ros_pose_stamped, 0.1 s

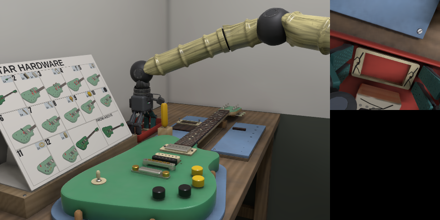R 938 -517 0, 0 0 -100, 11 99 0, 106. Base. Camera 469 568 379, 32 -92 -24, -94 -33 0
pose: {position: {x: 0.9379, y: -0.5165, z: -0.0003}, orientation: {x: 0.054, y: 0.999, z: 0.001, w: 0.001}}
gripper: {position: 0.1056}
base: {forward: 0.0000, left: 0.0000, turn_left: 0.000}

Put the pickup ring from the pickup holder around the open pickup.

pose: {position: {x: 0.9377, y: -0.5154, z: 0.0208}, orientation: {x: 0.054, y: 0.999, z: 0.002, w: 0.001}}
